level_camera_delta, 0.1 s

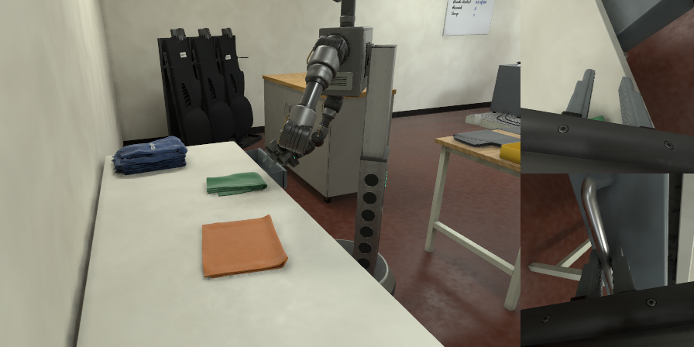R 85 734 1986, -84 46 -29, -44 -89 -15, 12. L 25 588 1646, -48 71 52, 69 67 -27, 30. Base. Camera 1446, -1 36 93, 100 2 0

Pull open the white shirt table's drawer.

R526502508499500499496 L500500500 B500500500
